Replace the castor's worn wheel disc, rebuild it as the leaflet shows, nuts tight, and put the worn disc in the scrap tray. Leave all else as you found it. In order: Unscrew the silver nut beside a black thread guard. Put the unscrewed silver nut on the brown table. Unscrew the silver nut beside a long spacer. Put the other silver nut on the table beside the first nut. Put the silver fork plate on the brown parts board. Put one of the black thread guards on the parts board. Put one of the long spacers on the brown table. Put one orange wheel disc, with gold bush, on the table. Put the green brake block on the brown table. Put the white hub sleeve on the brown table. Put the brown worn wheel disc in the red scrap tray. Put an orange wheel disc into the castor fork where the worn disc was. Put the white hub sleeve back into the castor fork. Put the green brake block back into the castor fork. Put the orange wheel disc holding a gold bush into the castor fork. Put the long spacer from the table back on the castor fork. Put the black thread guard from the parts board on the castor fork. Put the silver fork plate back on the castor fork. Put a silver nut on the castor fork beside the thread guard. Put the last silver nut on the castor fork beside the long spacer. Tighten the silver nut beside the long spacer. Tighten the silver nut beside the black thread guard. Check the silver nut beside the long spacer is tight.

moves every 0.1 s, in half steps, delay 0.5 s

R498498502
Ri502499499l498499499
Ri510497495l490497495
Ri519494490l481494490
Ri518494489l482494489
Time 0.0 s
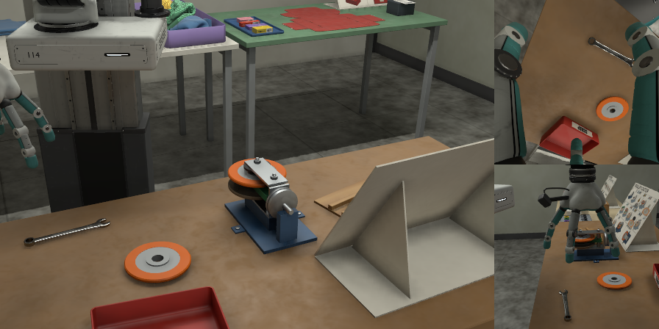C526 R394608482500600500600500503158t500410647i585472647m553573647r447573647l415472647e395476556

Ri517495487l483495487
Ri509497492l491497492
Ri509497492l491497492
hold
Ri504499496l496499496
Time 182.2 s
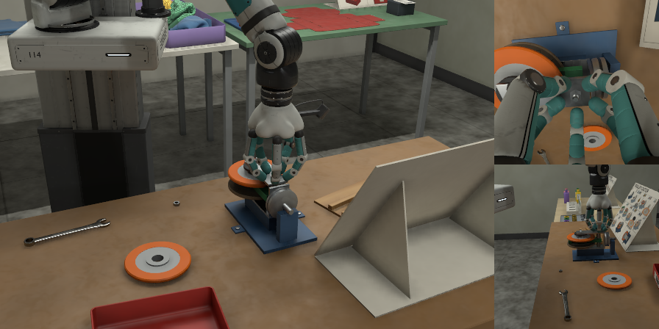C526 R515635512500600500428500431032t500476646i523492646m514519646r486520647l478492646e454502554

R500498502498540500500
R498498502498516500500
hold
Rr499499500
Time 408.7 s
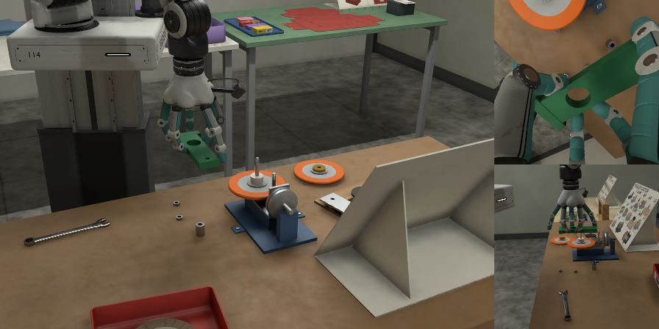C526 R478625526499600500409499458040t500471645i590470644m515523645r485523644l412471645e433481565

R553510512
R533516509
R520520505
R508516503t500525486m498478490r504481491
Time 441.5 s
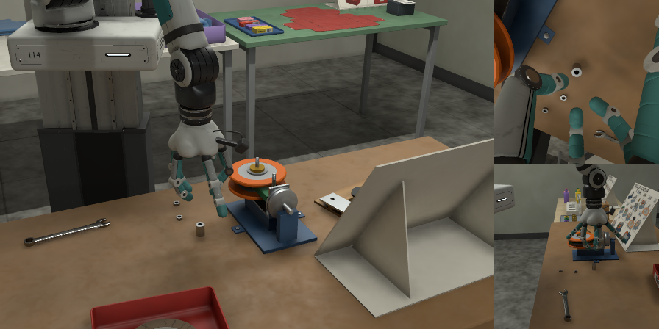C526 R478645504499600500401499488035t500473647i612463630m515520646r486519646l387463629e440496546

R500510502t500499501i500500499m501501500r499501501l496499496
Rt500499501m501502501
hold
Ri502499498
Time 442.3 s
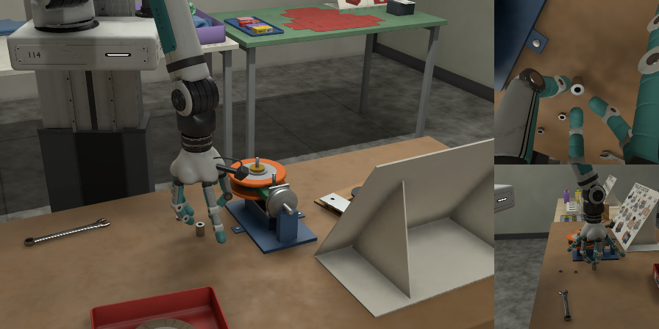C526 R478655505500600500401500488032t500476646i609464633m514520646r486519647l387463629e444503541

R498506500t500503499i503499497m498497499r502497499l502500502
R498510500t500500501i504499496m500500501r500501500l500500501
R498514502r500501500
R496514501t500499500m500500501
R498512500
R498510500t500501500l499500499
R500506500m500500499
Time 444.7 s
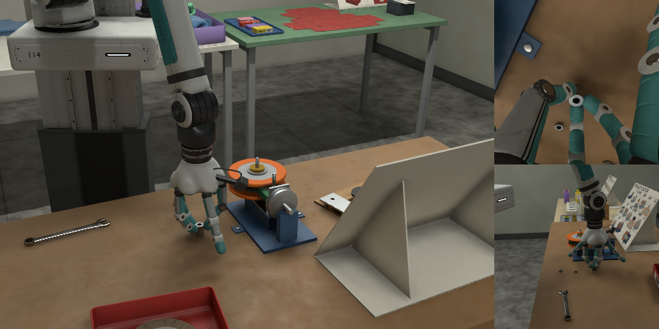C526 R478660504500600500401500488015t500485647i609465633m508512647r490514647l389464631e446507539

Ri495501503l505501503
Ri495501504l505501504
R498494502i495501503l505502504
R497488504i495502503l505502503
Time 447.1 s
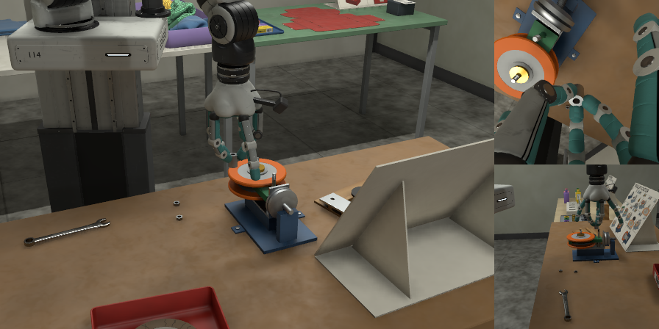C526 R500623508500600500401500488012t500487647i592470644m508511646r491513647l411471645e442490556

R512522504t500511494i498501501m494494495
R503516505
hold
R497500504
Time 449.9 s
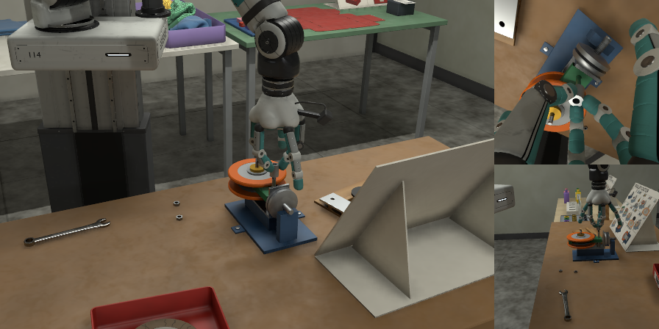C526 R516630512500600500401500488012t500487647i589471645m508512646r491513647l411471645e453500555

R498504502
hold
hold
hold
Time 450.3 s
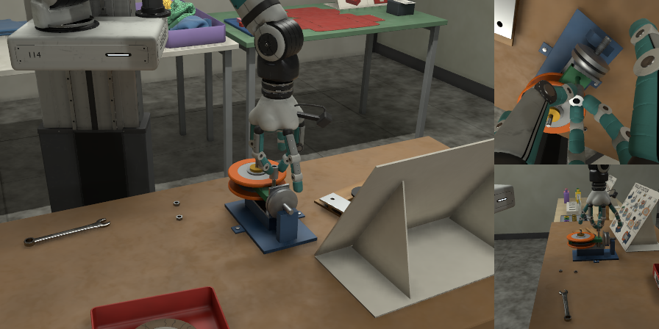C526 R516632512500600500401500488012t500488647i589471645m509512646r491513647l411471645e453500555

R496500501
R496504501
R496506501
R496508501
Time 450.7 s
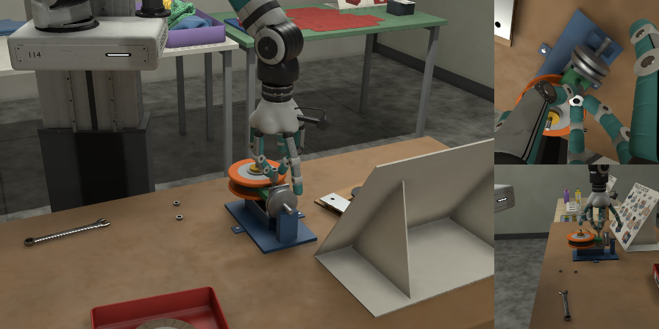C526 R516633512500600500401500488012t500488647i589471645m509512646r491513647l411471645e453501555

R496508501
R498508502m494494496r507491494
R498508502t500512493m494493495r507490493
R498510502
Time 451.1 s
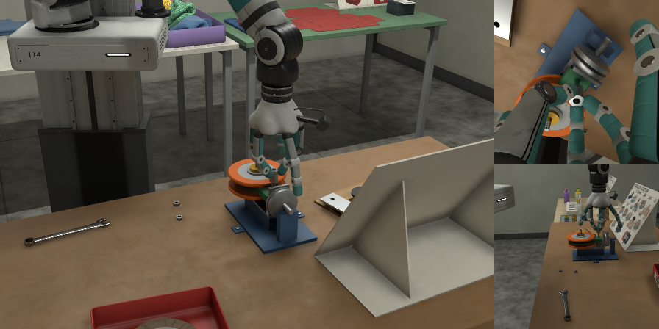C526 R516634512500600500401500488012t500488647i589471645m509512646r491513647l411471645e454501554

R498508502
R495508503
R495506503
R496506501
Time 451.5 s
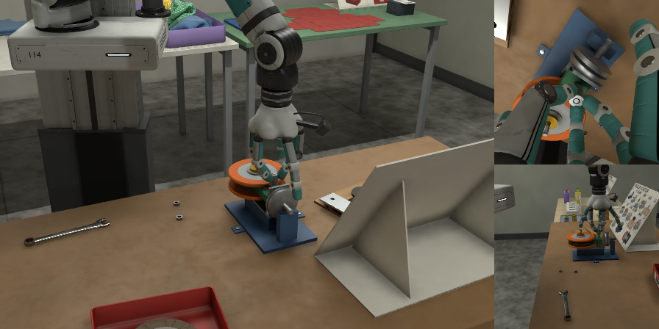C526 R516636512500600500401500488012t500488647i589471645m508512646r491513647l411471645e454503554

R496504501t500514492m493492494r508489493
R496504501
hold
R496502501
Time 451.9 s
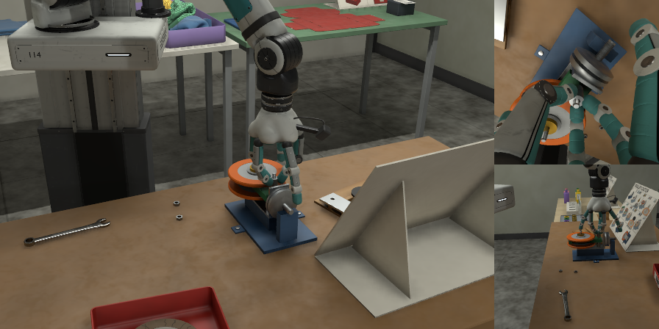C526 R516638512500600500401500488012t500488647i589471645m508512646r491513647l411471645e455504553

R498498502
hold
hold
hold
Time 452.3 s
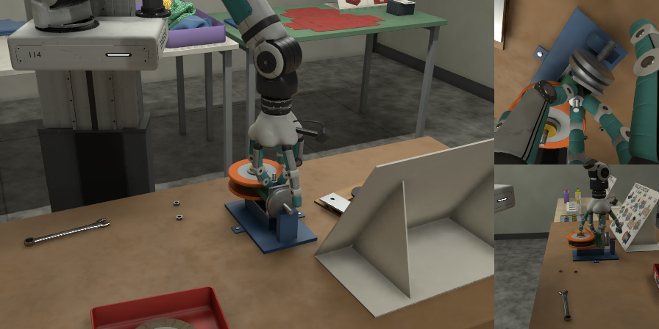C526 R516639512500600500401500488012t500488647i589471645m508511646r491513647l411471645e455504553

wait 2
R495498503t500508495m495495497r505493496
Rt500501499m499499499r501499499
Rt500499500m500501500r500501500
Rm500501500r499501500
Rm500501500
Rt500500499m501501500r499501500
Rt500497500m503503500r498503500
Rt500491499i511496494m504506500r497505500l489497494
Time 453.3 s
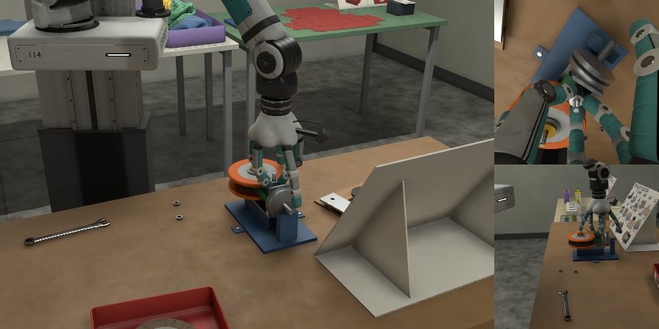C526 R515639512500600500401500488014t500486647i589471645m509512646r490513647l411471645e455504553

Ri515495491m503505500r498503500l487496492
Rt500496499i518494488m501502500l487496492
Ri512496491l489496492
Rt500501500i509497493l492497494
Rl493498495
Ri503499497l495498496
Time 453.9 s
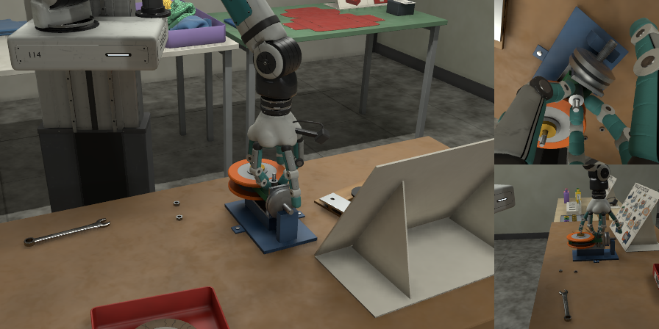C526 R515639512500600500401500488025t500480647i595469643m512517646r488517647l405469642e455504553

Rl496499497
hold
hold
R498492502
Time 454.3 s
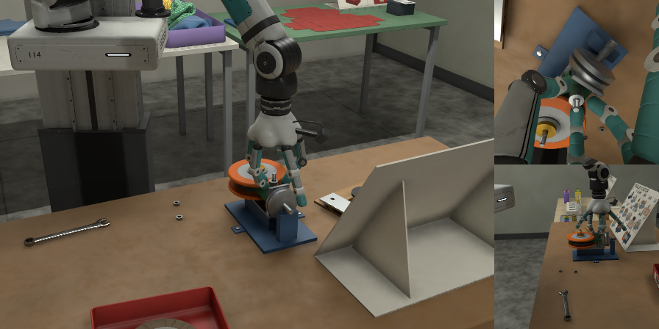C526 R515639512500600500401500488027t500478646i611464631m513518646r487518647l392465633e455504553

R498488502t500498500m501502500r499502499
R500478502t500495500m503505500r497504499
R499470504t500492500m505507500r495507500
R501458506t500490500m507508500r493509500
R505450507t500489500m507509500r493509500
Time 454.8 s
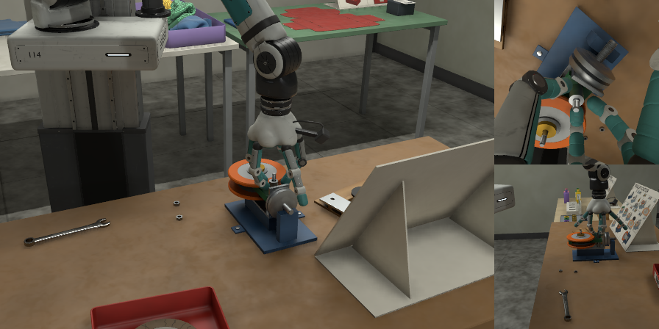C526 R515639512500600500401500488027t500478646i612464629m513517646r487518647l387463629e455504553

R520450513t500489500m507510500r493509500
R539460522t500491500m506508500r494508500
R554480532
R563496537500498500500
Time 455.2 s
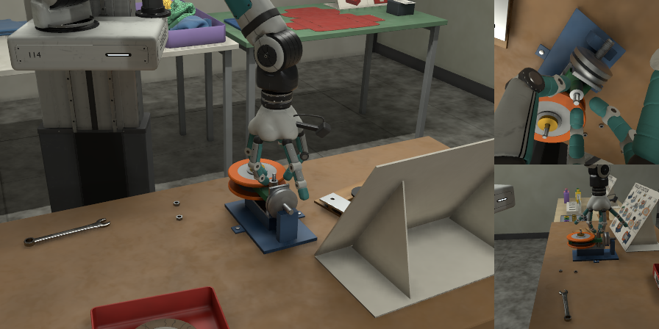C526 R516635512500600500401500488040t500472646i612464629m516523646r484522646l387464629e453501555

R565504540
R567504538500496500500
R567504540500494500500
R568502544500494498500
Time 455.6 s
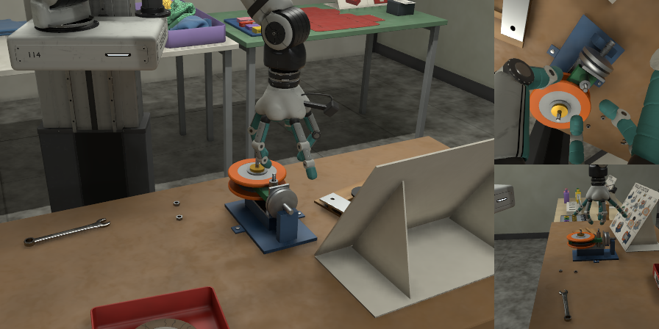C526 R522625515500600500401500488066t500459646i612464629m524533646r476533646l387464629e455500558

R568502546500492498500
R567502544500492500500
R567500540500490500500
R568498536500490498500
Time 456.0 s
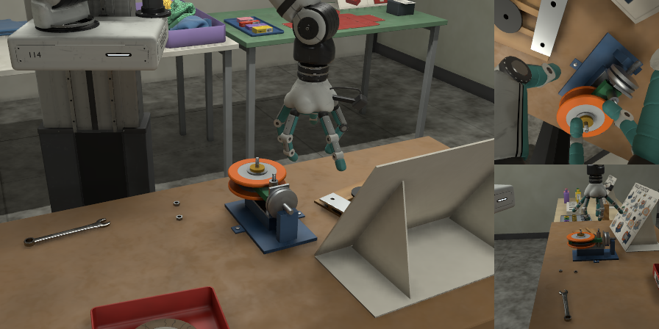C526 R537627523499600500401499486069t500457646i612464629m525534646r475535646l387464629e462507562

R564504535498490498500
R556518534498490498500
R539544524500490498500
R522566513500492498500
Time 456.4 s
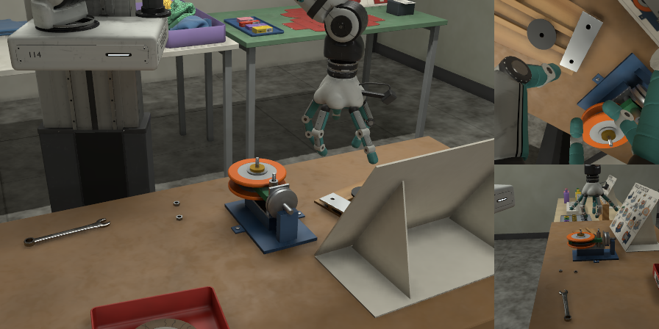C526 R552627532499600500402499480069t500457646i612464629m525534646r475535646l387464629e470516566

R507576505500492500500
R501572504500492500500
R498562502500494498500
R498552500500496498500
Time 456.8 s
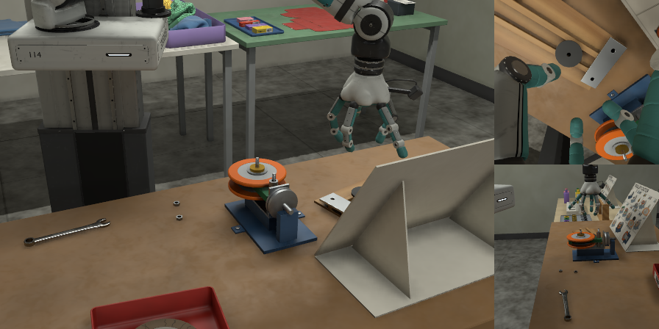C526 R565630539500600499404500473069t500457646i612464629m525534646r475535646l387464629e476528569

R496540499
R496532501
R496520501
R496512501
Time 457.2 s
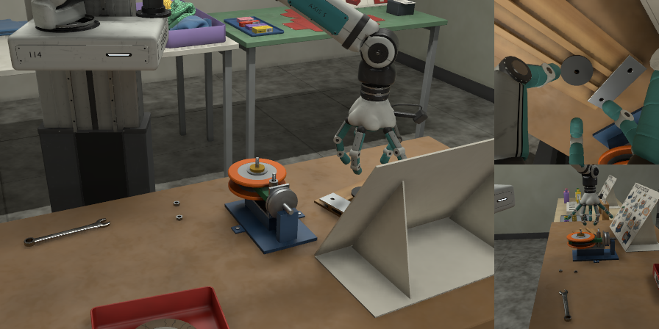C526 R568646541499600500406499467069t500457646i612464629m525534646r475535646l387464629e479541568

hold
R496500501
hold
hold
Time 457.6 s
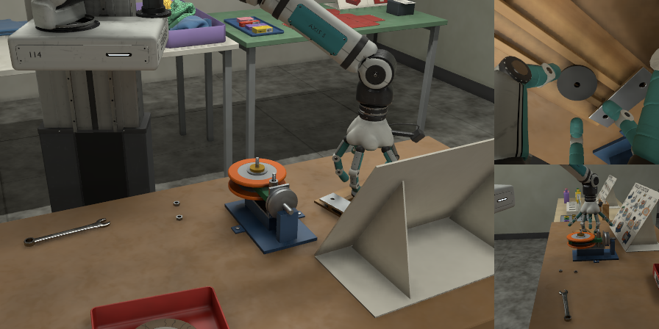C526 R567655540499600500406499466069t500457646i612464629m525534646r475535646l387464629e480547568

Rt500501500m499499500r501499500
R498502500t500503500
R498506500t500501500m500500501r500500501
R498508500
R498508502r500499500
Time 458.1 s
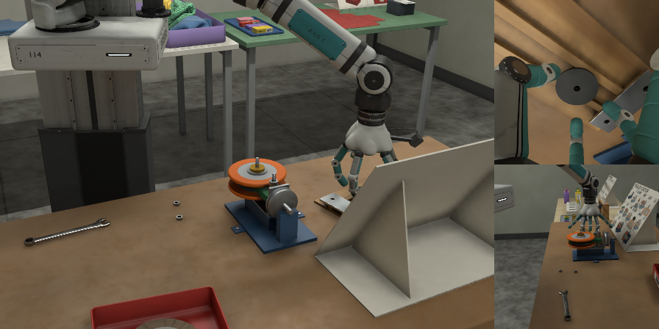C526 R567656540500600500406500466069t500457646i612464629m525534646r475535646l387464629e480547568

R498508502m499499500r501499500
R498508502
R498508502
R496506501
R496504501
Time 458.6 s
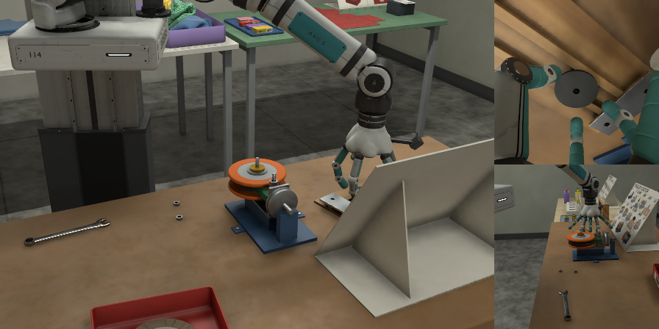C526 R568658540499600500406500466068t500459646i612464629m525534647r475535647l387464629e480549568

R498504502
R498504502
hold
hold
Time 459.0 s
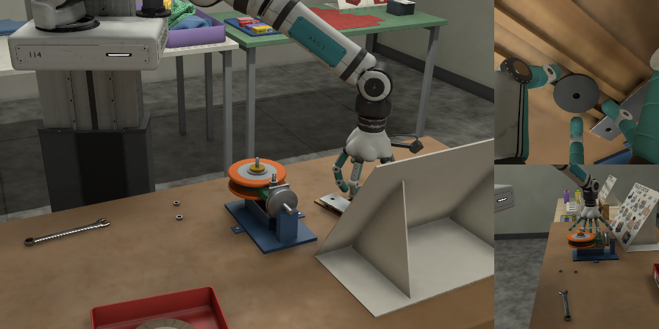C526 R568660540499600500406499466067t500459646i612464629m524534647r476534647l387464629e480551568

R496498501
hold
hold
Rt500501500m499498500r501498500
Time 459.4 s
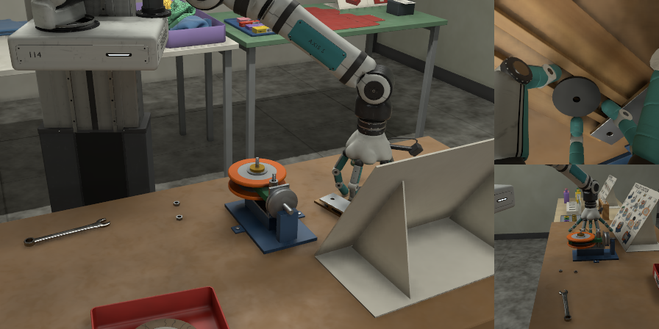C526 R568662540500600500406500466067t500459646i612464629m524534647r476534647l387464629e480553568

Rt500505500m497495500r503496500
Rm497495500r503495500
Rt500505500m496495500r503495500
Rt500505500m496495500r503495500
Rt500505500m496495500r503496500
Rt500501499m499498499r501499499
Rt500505498i499500501m497495497r503496498l501500501
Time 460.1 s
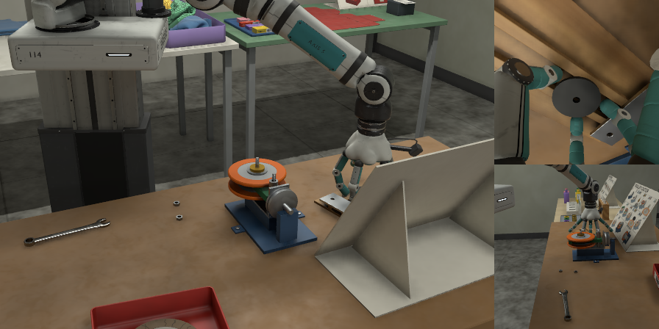C526 R568662540500600500406500466059t500462646i612464629m522530647r478530647l387464629e480553568

Rt500509496i495501504m495492496r505493497l504501503
Rt500512496i494502505m493491496r506492497l507502506
Ri494502505l506502505
Ri494502505l506502505
Ri494502505l506502505
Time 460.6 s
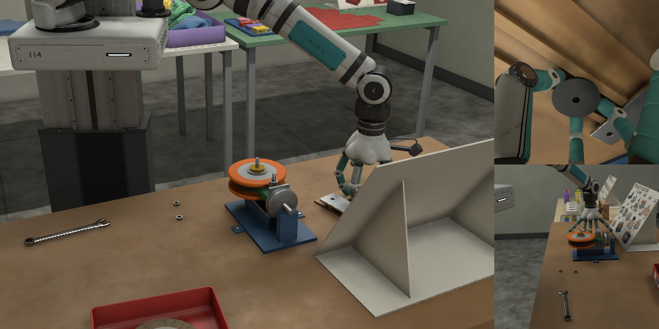C526 R568662540500600500406500466053t500464647i612464629m520528647r480527647l387464629e480553568

Ri494502504r506492496l506502504
R498492502i494502504l506502504
R497484504i494502504
R498474502t500511496i493502504l505502503
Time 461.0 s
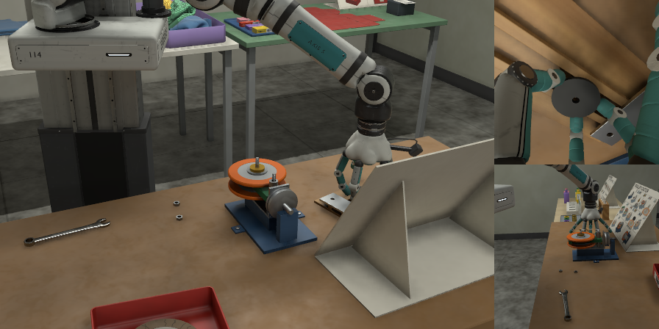C526 R568662540500600500406500466051t500465646i606465635m520527647r480527647l394465635e480553568

R500466500i493502504r505492497
R498454502m494491497l504501502
R495442503i496502502l504501502
R495426503
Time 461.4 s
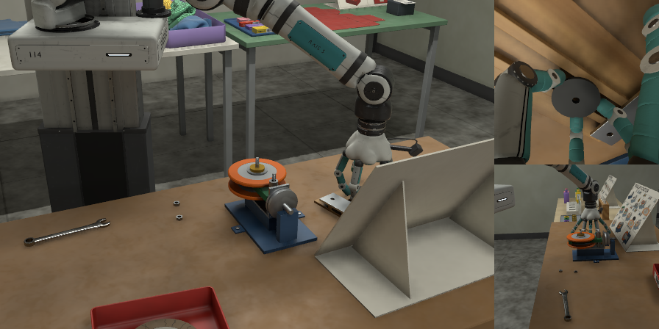C526 R568661540500600500406500466051t500465646i599468640m520527647r481526646l401468640e480551568

R493416503i498501501l503501502
R494410501500498500500
R492412499500496500500
R473422494500492500500
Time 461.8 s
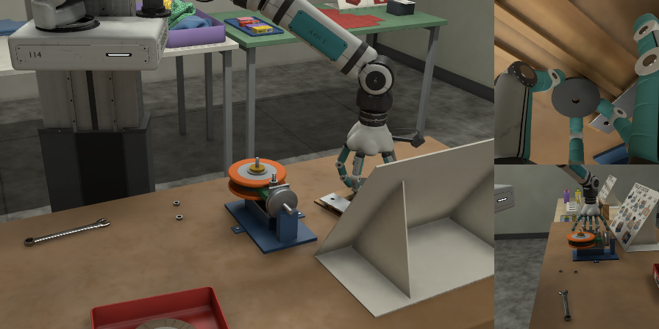C526 R568653540500600500406500466051t500465646i592470644m520527647r480526646l406470643e480544568

R445438490500490502500l499500499
R425464487500486502500
R417486486500482500500
R413496484500478500500m495491496l502500500
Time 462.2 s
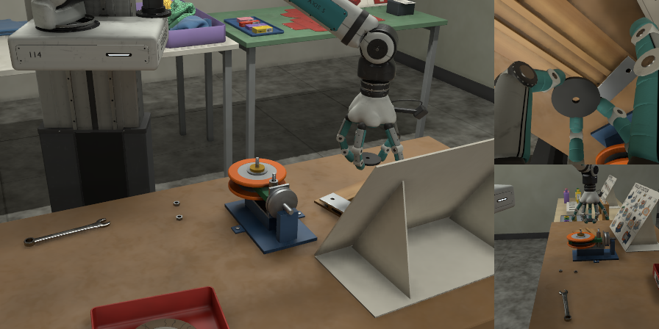C526 R567636540500600500406500465051t500465646i590471645m520527647r480526646l409470645e477530569

R413498486500476500500
R411500487500476502500
R411500489500476502500
R413498490500476500500
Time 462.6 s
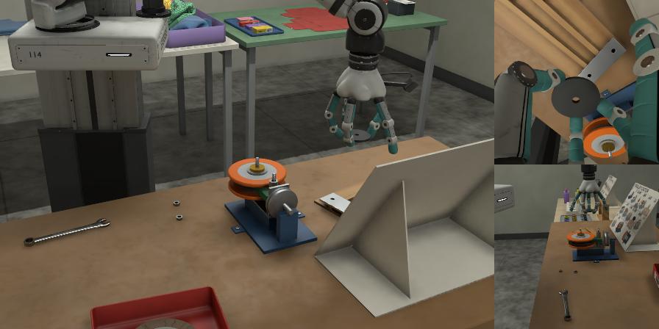C526 R556625538500600500410500457051t500465646i589471645m520527647r480526646l409471644e469512568

R415496488500478500500
R413494486500480502500
R415496486500480502500
R425506487500484500500
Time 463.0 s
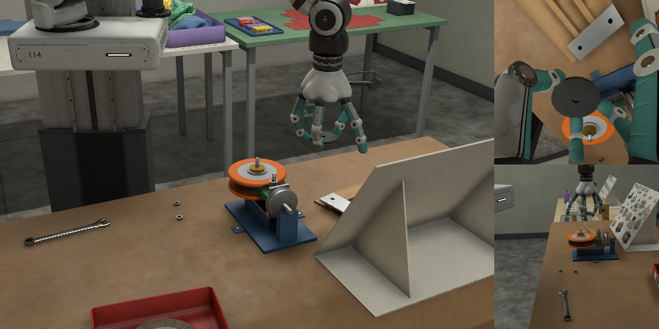C526 R537626535500600499419500442051t500465646i589471645m520527647r480526646l411471645e460500567

R441520490500488500500
R461530492500492502500
R476532497
R486524500
